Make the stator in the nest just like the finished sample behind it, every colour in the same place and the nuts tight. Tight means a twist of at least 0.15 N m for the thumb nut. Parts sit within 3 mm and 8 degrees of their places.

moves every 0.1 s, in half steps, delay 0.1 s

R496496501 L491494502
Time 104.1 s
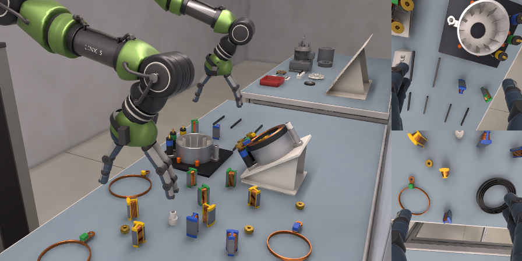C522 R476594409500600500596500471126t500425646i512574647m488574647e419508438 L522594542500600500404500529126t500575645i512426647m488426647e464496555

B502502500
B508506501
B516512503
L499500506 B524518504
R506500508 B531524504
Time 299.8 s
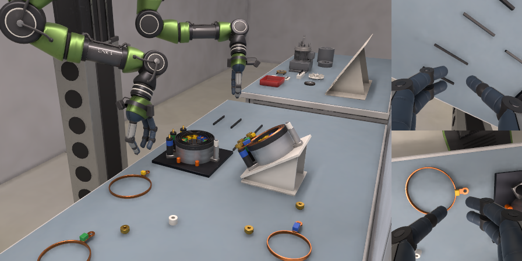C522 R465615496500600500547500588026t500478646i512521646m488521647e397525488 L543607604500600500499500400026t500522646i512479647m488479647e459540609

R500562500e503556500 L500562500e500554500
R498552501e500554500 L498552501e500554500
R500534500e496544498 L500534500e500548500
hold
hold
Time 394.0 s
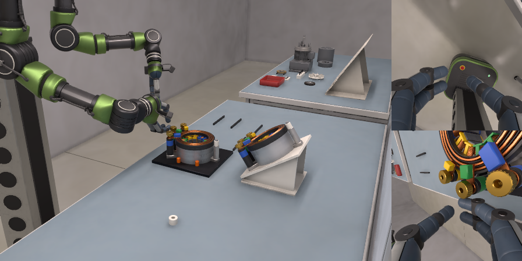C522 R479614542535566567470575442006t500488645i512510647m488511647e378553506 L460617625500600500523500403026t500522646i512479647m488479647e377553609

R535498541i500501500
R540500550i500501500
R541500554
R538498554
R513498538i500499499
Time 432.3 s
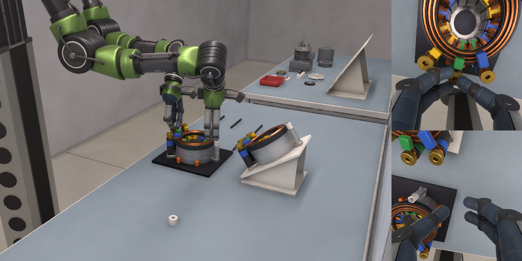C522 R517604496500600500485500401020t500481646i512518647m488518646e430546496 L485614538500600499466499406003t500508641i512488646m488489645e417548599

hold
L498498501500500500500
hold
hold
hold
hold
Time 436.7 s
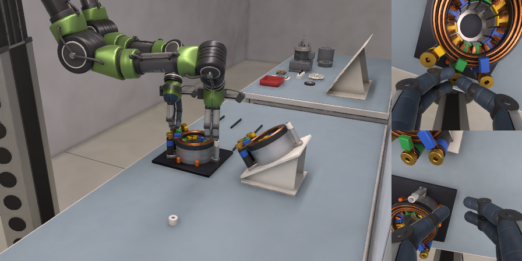C522 R517603496500600500485500401020t500481646i512518647m488518646e430546496 L485614538500600500480500402003t500508642i512489645m488488646e415549600

L498504501500532500500
hold
hold
hold
hold
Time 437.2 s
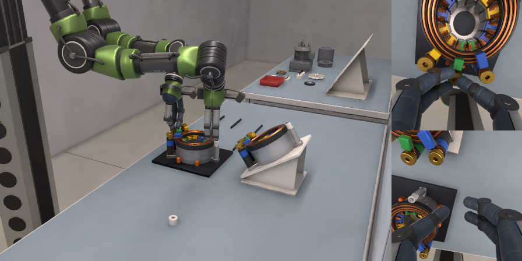C522 R517604496500600500485500401020t500481646i512518647m488518646e430546496 L485614538500600499465499406003t500508642i512489645m488488646e417548598

L498500501500500500500
hold
hold
hold
L498498501500500500500
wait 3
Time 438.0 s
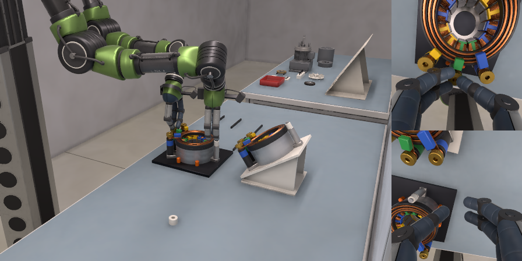C522 R517604496500600500485500401020t500481646i512518647m488518646e429546496 L485614538499600499467499406003t500508642i512489645m488488646e417548598

hold
Lt500485492i500516493m500517492
Lt500495497i500507497m500509496
Lt500506502i500497500m500498499
Lt500510503i500493501m500494500
Lt500512504i500491502m500493501
Lt500511503i500494501
Lt500504501m500498501
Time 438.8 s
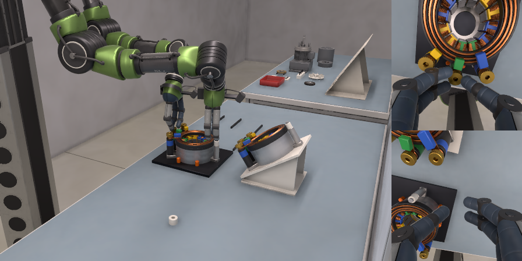C522 R517604496500600500485500401020t500481646i512518647m488518646e429546496 L485614538499600499466499406016t500517645i512484646m488484646e417548598

L498500501500504497500t500499500
L497494502
L497482502
L502474506500504500500t500502500i500498500m500498500
L512472516500508500500t500503500
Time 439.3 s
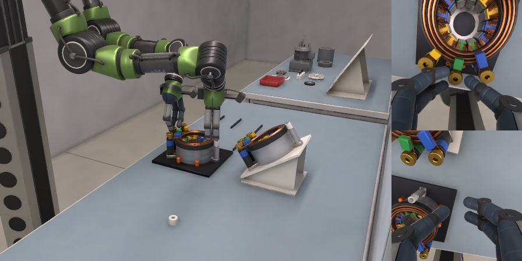C522 R517604496500600500485500401020t500481646i512518647m488518646e429546496 L485613538501600500465500406021t500519646i512481646m488481647e417548599

L525478528500512500500i500498500m500498500
L538490541500516500500
L539500546501516502500
L530506538501514502500
L519504523
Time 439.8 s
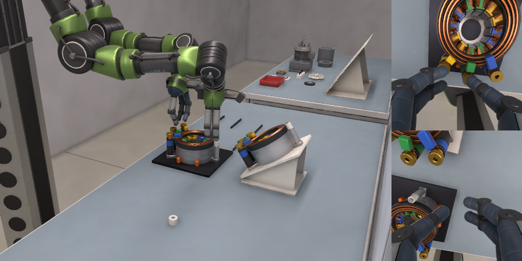C522 R517604496500600500485500401020t500481646i512518647m488518646e429546496 L490610543500600500457500410026t500522646i512479647m488479647e421547599

hold
hold
hold
hold
L498508501
L497516502
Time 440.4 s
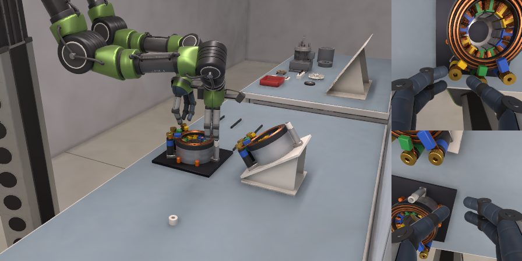C522 R517604496500600500485500401020t500481646i512518647m488518646e429546496 L493611546500600500454500411026t500522646i512479647m488479647e423546599

L497522502499498498500
L497522502
hold
hold
hold
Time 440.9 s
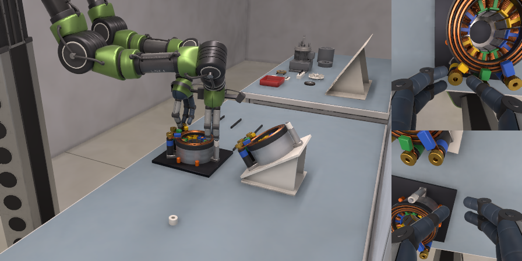C522 R517604496500600500485500401020t500481646i512518647m488518646e429546496 L493615546500600500454500411026t500522646i512479647m488479647e423546599

Lt500495500i500504500m500505500
Lt500494500i500505500m500506500
Lt500494500
Lt500494500i500505500m500506500
Lt500497500i500505500m500506500
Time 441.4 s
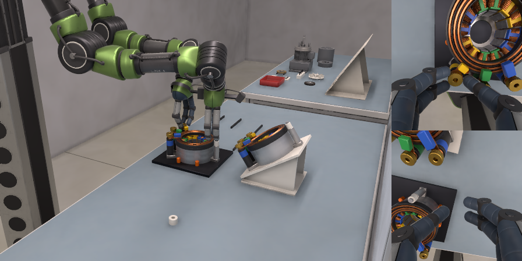C522 R517604496500600500485500401020t500481646i512518647m488518646e429546496 L493615546500600500455500411016t500517646i512483647m488484647e423546599

Lt500500499i500505500m500501499
Lt500493497i500504498m500506497
Lt500483492i500510495m500513494
Lt500475488i500516492m500519492
Lt500480491i500513495m500515494
L498498501502502499500t500482492
L498498501502510499500i500513495m500515494
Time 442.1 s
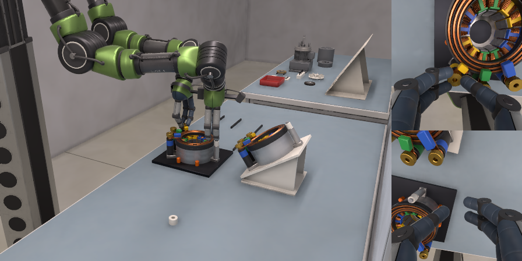C522 R517604496500600500485500401020t500481646i512518647m488518646e429546496 L493615546500600500454500411010t500513645i512486646m488486647e423546599

L498498501500520500500
L498498501500528500500
L498498501500532500500t500481491i500515494m500516493
L498498501500532500500t500479490i500517493m500518492
L498498501500534500500t500477488i500518492m500520491
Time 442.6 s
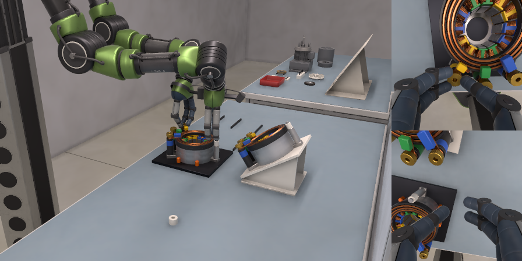C522 R517604496500600500485500401020t500481646i512518647m488518646e429546496 L493615546501600500443500418010t500514645i512486646m488486647e425545598

L500498503500534500500t500476487i500519491m500521490
L500498503500534500500
L500498503500534500500t500476488
L500498503500532500500t500482492i500515494m500516494
L500500503500522500500t500494498i500505498m500506498
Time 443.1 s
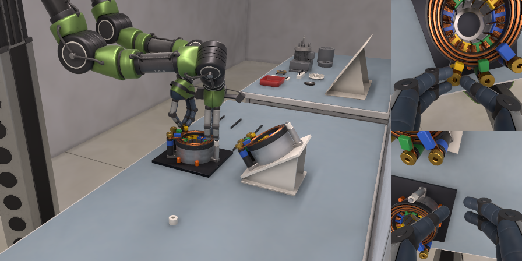C522 R517604496500600500485500401020t500481646i512518647m488518646e429546496 L493615546500600500425500433009t500513644i512486646m488487646e429543595

Lt500503501i500498500m500499500
Lt500507502i500496501m500496500
L497506500t500509502i500494501m500494501
hold
Lt500509502m500497500
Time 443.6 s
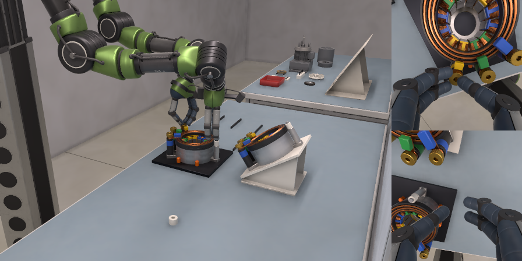C522 R517604496500600500485500401020t500481646i512518647m488518646e430546496 L493614546500600500419500441008t500510642i512485646m488485646e431542594

Lt500509503
L496504501500496500500t500508503
L498500501500474500500t500503501
L498498504500450500500t500499500
L497498502500430500500t500497499
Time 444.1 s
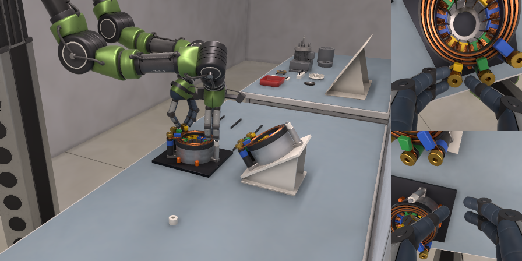C522 R517604496500600500485500401020t500481646i512518647m488518646e429546496 L493615546500600500422500438021t500520645i512483646m488482646e430542595

L497498502499426498500m500499500
L497498500499444498500t500500501i500499500
Lt500502501
hold
L498498501t500496500i500504500m500504500
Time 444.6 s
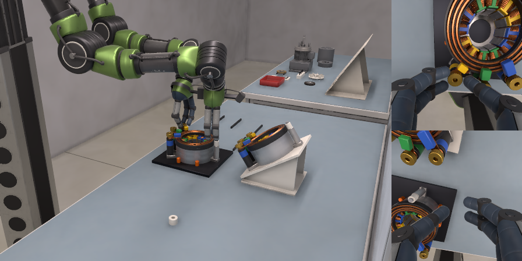C522 R517603496500600500485500401020t500481646i512518647m488518646e429546496 L493615546500600500453500412020t500519645i512482646m488481646e424546599

hold
Lt500495500i500504500m500504500
Lt500498500i500505500m500500501
Lt500495498i500503499m500504499
Lt500486494i500510496m500511496
Lt500481491i500513494m500515494
Li500513494
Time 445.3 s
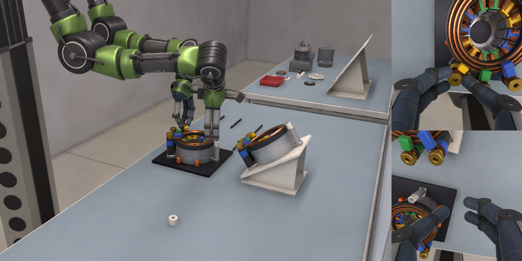C522 R517604496500600500485500401020t500481646i512518647m488518646e429546496 L493615546501600500454500411011t500514645i512486646m488485646e423546599

Li500514494m500514494
L498498504500510500500t500483492
L498498504500520500500t500482492i500515494m500515494
L498498501500528500500
L498500501500532500500t500479490i500517493m500517493
L498500501500534500500t500477488i500519492m500518492
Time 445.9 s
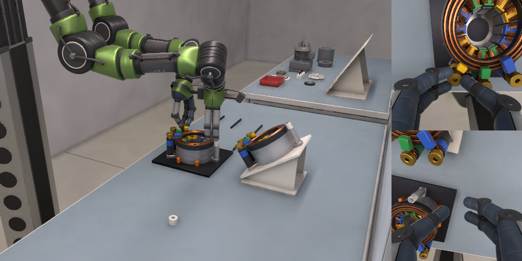C522 R517604496500600500485500401020t500481646i512518647m488518646e429546496 L493615546501600500445500416010t500513644i512487646m488486646e425546598

L498500501500534500500m500519492
L500500503500534500500
L498502501500534500500t500484492i500516493m500516493
L498504501500534500500
L498504501502532499500t500483491i500517492m500517492
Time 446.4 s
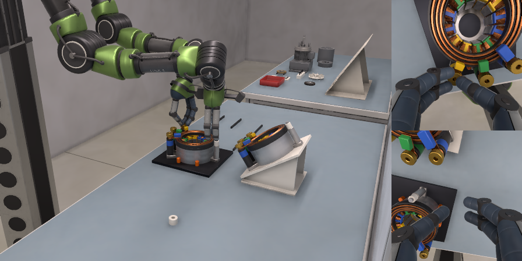C522 R517603496500600500485500401020t500481646i512518647m488518646e429546496 L493614546500600500427500431003t500508642i512488646m488487646e428544596

L498504501502524499500
hold
hold
L498504501500502500500
hold
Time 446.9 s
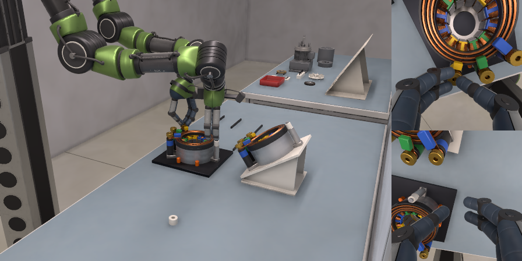C522 R517604496500600500485500401020t500481646i512518647m488518646e430546496 L493614546501600500419500441003t500508642i512489646m488487646e430542594

hold
L498498501
hold
hold
hold
L498498501500500500500
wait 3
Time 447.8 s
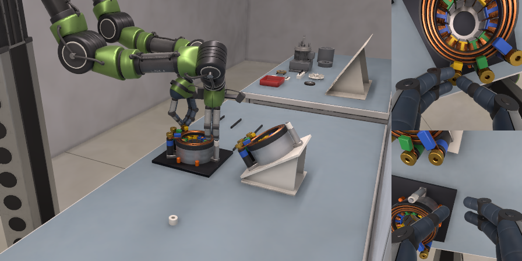C522 R517604496500600500485500401020t500481646i512518647m488518646e429546496 L493614546500600500419500441003t500508642i512489646m488487646e430542594

Lt500483491i500516492
Lt500490495i500510495m500511495
Lt500502501i500500499m500502499
Lt500510503i500494501m500495501
Lt500512504i500492502m500494501
Lt500513504m500493501
Lt500508502i500497501m500496501
Lt500501500m500499500
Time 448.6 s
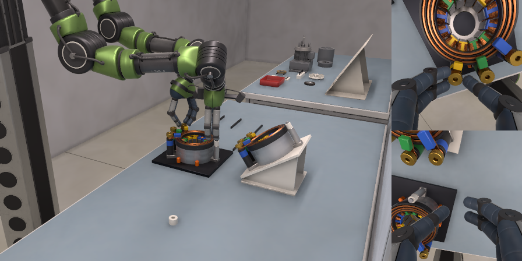C522 R517604496500600500485500401020t500481646i512518647m488518646e429546496 L493614546500600500419500441019t500519646i512482647m488483647e431542594

R497498500
R494496492 Lm500501500
R487494477 L497496502t500498500
R475490446 L500486503
R463486415 L502472506499498498500t500504500i500495500m500495500
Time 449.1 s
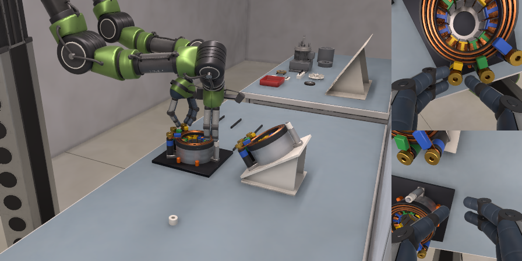C522 R516603494500600500485500401020t500481646i512518647m488518646e429546496 L493614546500600500419500441021t500520646i512482647m488482647e431542594

R451482388 L514454514494492499500t500513500i500487500m500487500
R446480374 L528442526490482500500t500514500i500486500m500486500
R446480374 L553428544481468502500
R450482386 L571418561473458504500
R461486416 L582416570468452505500
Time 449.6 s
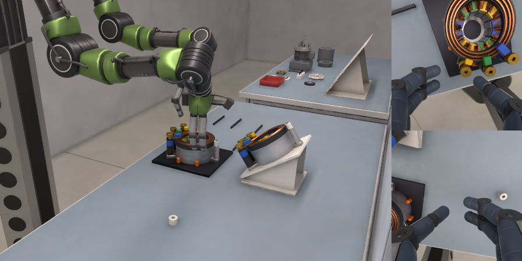C522 R506600470500600501485501401020t500481646i512518647m488518646e425547490 L499604550500600493427496432048t500533646i512468647m488468647e431543597

R475490446 L578422569471454505500
R486494473 L561440554478464505500
L539460536485476504500
R495496497 L519478518
hold
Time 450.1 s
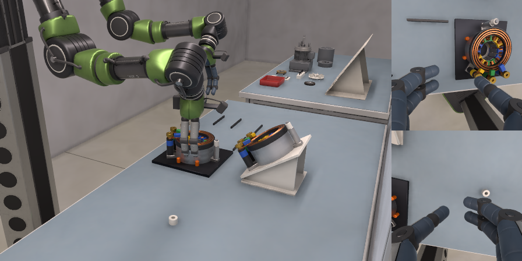C522 R502599461500600501485500401020t500481646i512518647m488518646e424546486 L512591561501597476447480417049t500534646i512467647m488467647e436542605

L500496503
hold
hold
hold
hold
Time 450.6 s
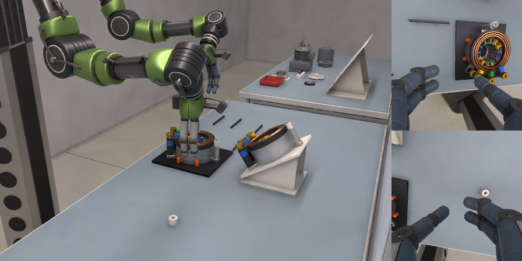C522 R502598461500600500485500401020t500481646i512518647m488518646e424546486 L513590561501597476448480417049t500534646i512467647m488467647e436541606

R498498504
L497500502
hold
hold
hold
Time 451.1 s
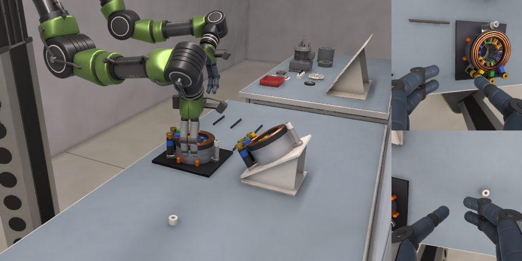C522 R502599461500600500485500401020t500481646i512518647m488518646e424546486 L513590561501597476448480417049t500534646i512467647m488467647e436541606

done
